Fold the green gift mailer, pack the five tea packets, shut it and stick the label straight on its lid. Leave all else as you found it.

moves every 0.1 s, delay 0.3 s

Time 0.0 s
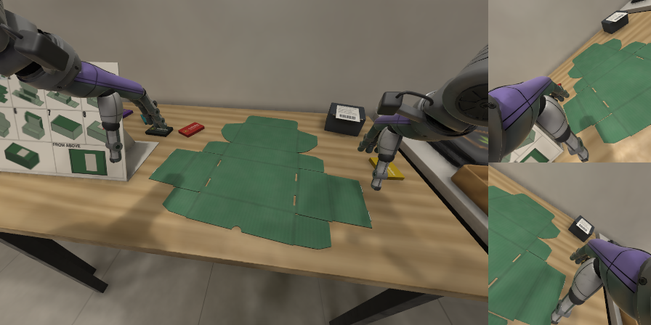C541 R565558322500600500530500596096t515488623i521606624m504606625r487607622e608543252 L451544324500600500470500405096t515512623i521394624m504394625r487393622e385536277 E517541

hold
R500498500 L500498500
R500492500e501488498 L500492500e500493499
R500484500e502477495 L500485499e500485498
R500477499501500500500e502469494 L500478499e500479498
R500473499e501468496 L500473499e503481503
R500473500e500470498 L500473500501500500500e505483505
R500474501e499473498 L500475501e504484504
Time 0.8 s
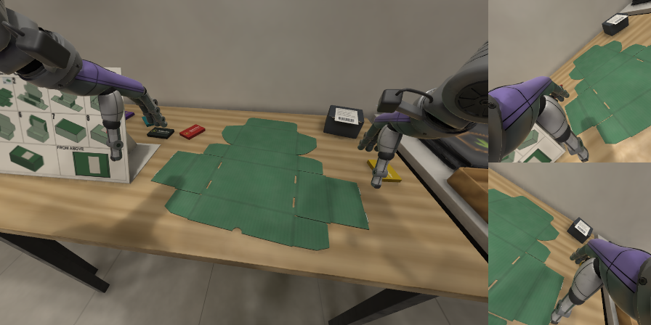C541 R566557323500600500529500596096t515488623i521606624m504606625r487607622e608543253 L452544325500600500470500405096t515512623i521394624m504394625r487393622e385537278 E517541

R500479500e499477498 L500479501e503483502
R500480500e499478497 L500480500e502482501
R500482500e499478497 L500481500e502482500
R500479500e499475497 L500478500e502480501
R500478500e499475498 L500477500e502480501
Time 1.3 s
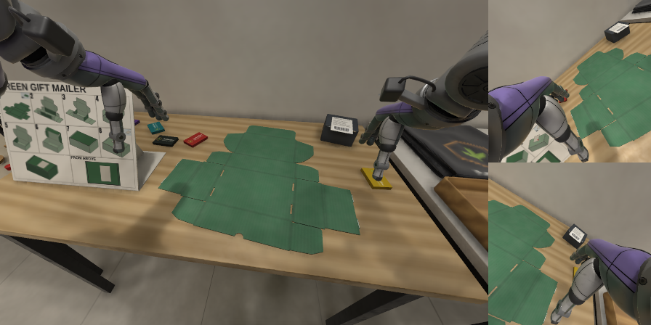C541 R566555325500600501530499596096t515488623i521606624m504606625r487607622e609537253 L452541328500600501470501405096t515512623i521394624m504394625r487393622e388537282 E517541

R500479500e499476498 L500479500e502481500
R500479500e499476497 L500480500e502481500
R500480500e499476497 L500480500e501480499
R500484500e499478496 L501484501499500500500e500481498
R500491500e500484497 L501490501e499486497
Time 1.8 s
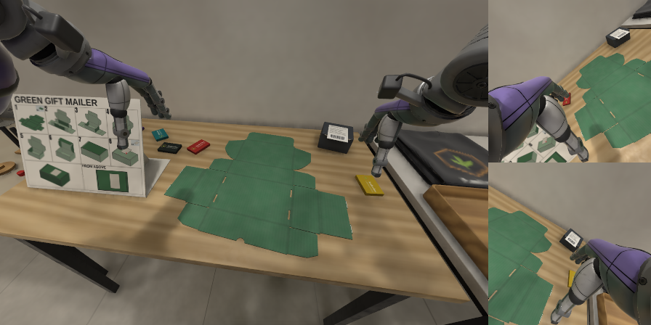C541 R567555328500600501530499596096t515488623i521606624m504606625r487607622e609536254 L453541330500600501470501405096t515512623i521394624m504394625r487393622e390539285 E517541

R500498501499500500500e500492498 L500498500
R500502500
L500499500
hold
hold
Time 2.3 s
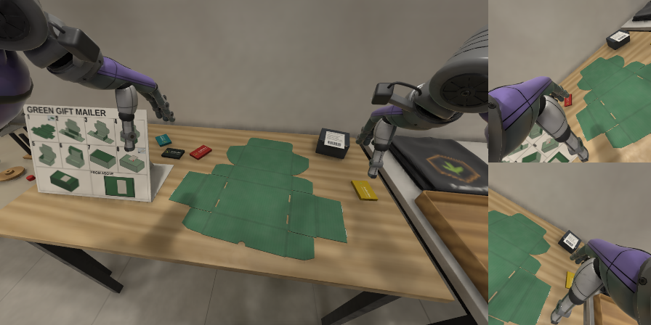C541 R568558329500600500530500596096t515488623i521606624m504606625r487607622e610536255 L453544332500600500470500405096t515512623i521394624m504394625r487393622e390539285 E517541

B499499503
B494493513
B488484527
B483476540
B480472546
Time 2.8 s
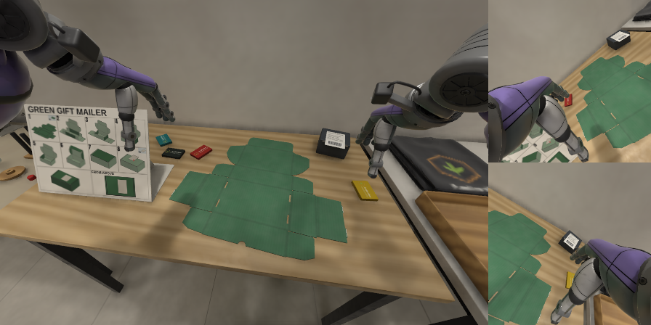C541 R568558329500600499530500596096t515488623i521606624m504606625r487607622e610536254 L454544332500600500470500405096t515512623i521394624m504394625r487393622e390539285 E517541

B481473544
B484479536
B491488521
hold
hold
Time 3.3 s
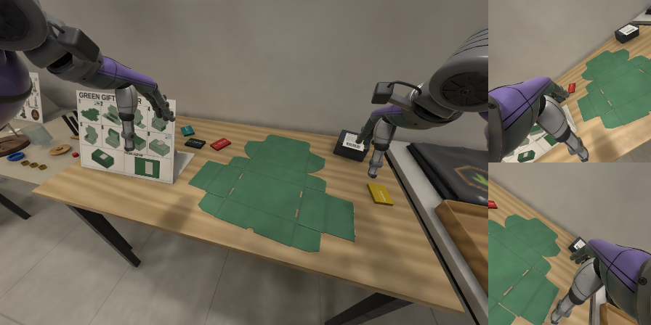C541 R568558329500600500530500596096t515488623i521606624m504606625r487607622e609536255 L454544332500600500470500405096t515512623i521394624m504394625r487393622e390539288 E517541

hold
hold
hold
hold
hold
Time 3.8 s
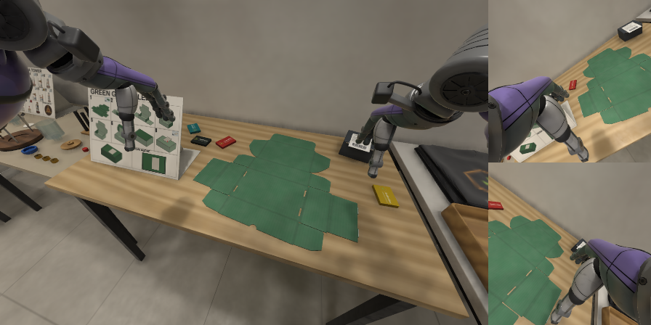C541 R568558329500600500530500596096t515488623i521606624m504606625r487607622e610536254 L454544332500600500470500405096t515512623i521394624m504394625r487393622e390539284 E517541

E497503
E480516
E454537
E433554
E432555
E453538
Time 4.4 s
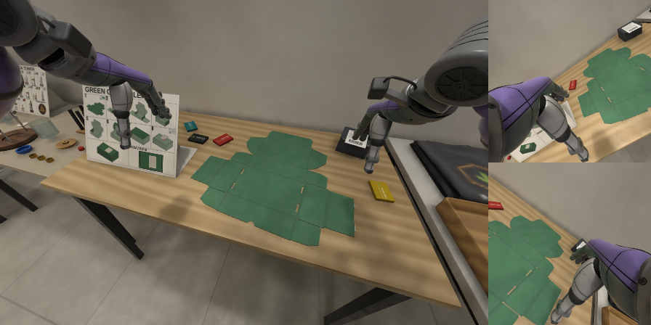C542 R564557332500600500526500597096t515488623i521606624m504606625r487607622e609535259 L450543331500600500474500404096t515512623i521394624m504394625r487393622e388539281 E515542

hold
hold
hold
hold
hold
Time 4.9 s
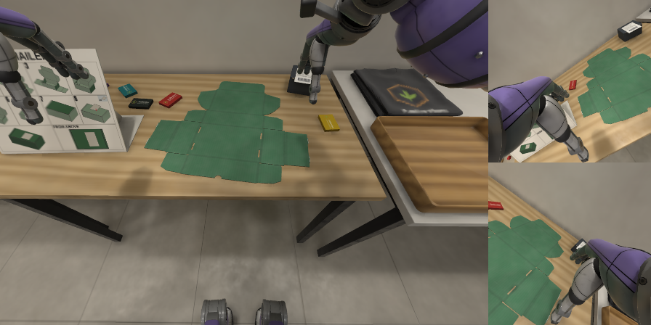C555 R536553348500600500500500600096t515488623i521606624m504606625r487607622e598532289 L426540317500600500500500400096t515512623i521394624m504394625r487393622e379535253 E500555

hold
R501511504499501500500 L501514514499501500500
R502523507498502500500 L502528527498502500500
R502529510498502500500 L503536535498502500500
R502529510498502500500 L503536535498502500500
R503527510498502500500 L504536535498502501500
R503527510498502500500 L504536535499502501500
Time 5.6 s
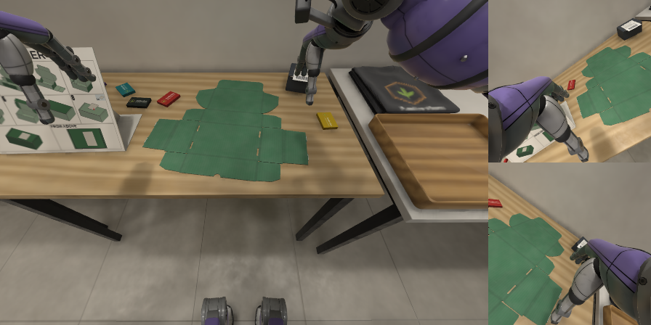C555 R536559350500600498501502600096t515488623i521606624m504606625r487607622e597535290 L426547324500600498498498400096t515512623i521394624m504394625r487393622e381540257 E500555

R503527511498502501500 L504535535499502500500
R503528510 L503535534499502500500
R504528510498502500500 L504535534498502501500
R504527509498502500500 L505535534498502501500
R503527510498502500500 L504535535499502500500
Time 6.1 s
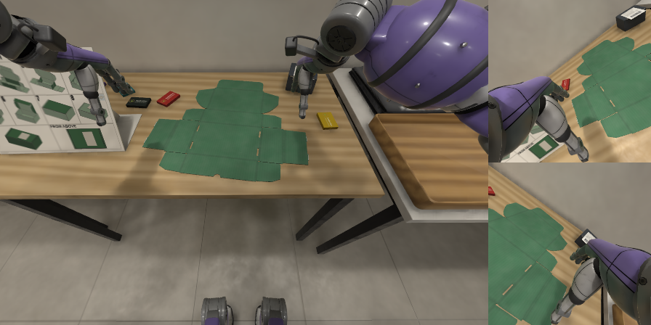C555 R537574355499600494505506600096t515488623i521606624m504606625r487607622e596541290 L428565341500600494495494400096t515512623i521394624m504394625r487393622e389550266 E500555

R503527510498502500500 L502534535499502500500
R503527509499502500500 L502534534499502500500
R502527509499502500500 L504535534499502501500
R502527509498502500500 L504536534499502501500
R503526510498502500500 L503534534499502500500
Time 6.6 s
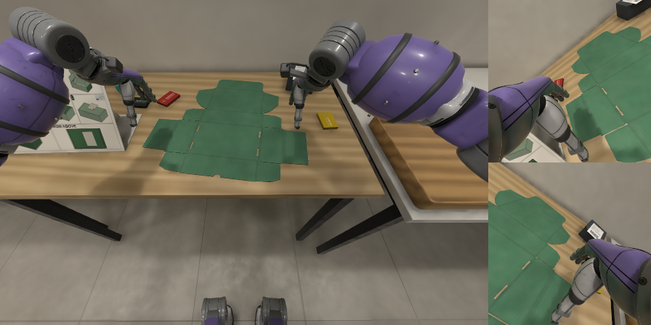C555 R539588360499599490508510599096t515488623i521606624m504606625r487607622e593546290 L430583359499599490491490401096t515512623i521394624m504394625r487393622e399557276 E500555

R503527510498502500500 L503535535499502500500
R502526510499502500500 L503533534499502501500
R502517506 L502521521
R501506502 L501507508
R501499500500500500500
